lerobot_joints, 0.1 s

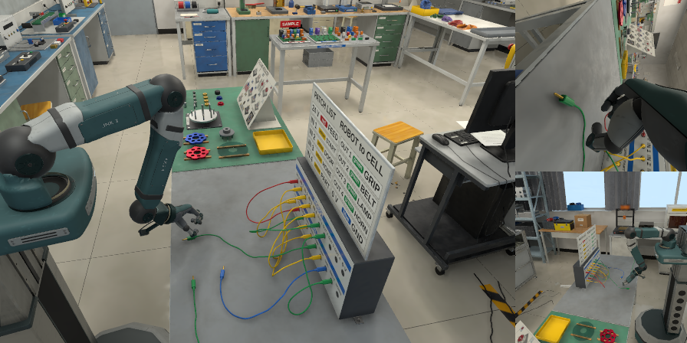R joints -21 76 132 -81 -56, 419 114 56, 59 -31 -75, 47 88 0, 15, tips 17 26 107, 17 68 108, 6 43 74. Torso joints 822. Base. Camera 333 -722 889, 27 77 -58, 95 -32 1
{"j1.pos": -20.5, "j2.pos": 75.7, "j3.pos": 131.9, "j4.pos": -80.9, "j5.pos": -56.0, "grip.pos": 15, "thumb_x.pos": 17.1, "thumb_y.pos": 25.9, "thumb_z.pos": 106.8, "index_x.pos": 17.3, "index_y.pos": 68.0, "index_z.pos": 107.5, "middle_x.pos": 6.1, "middle_y.pos": 43.3, "middle_z.pos": 74.4, "t1.pos": 822.0, "forward.pos": 0.0, "left.pos": 0.0, "turn_left.pos": 0.0}

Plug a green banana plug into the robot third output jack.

{"j1.pos": -21.3, "j2.pos": 77.8, "j3.pos": 130.8, "j4.pos": -82.1, "j5.pos": -56.1, "grip.pos": 16, "thumb_x.pos": 16.8, "thumb_y.pos": 25.7, "thumb_z.pos": 106.8, "index_x.pos": 17.2, "index_y.pos": 67.8, "index_z.pos": 107.4, "middle_x.pos": 6.0, "middle_y.pos": 43.5, "middle_z.pos": 73.9, "t1.pos": 821.8, "forward.pos": 0.2, "left.pos": 0.0, "turn_left.pos": 0.0}
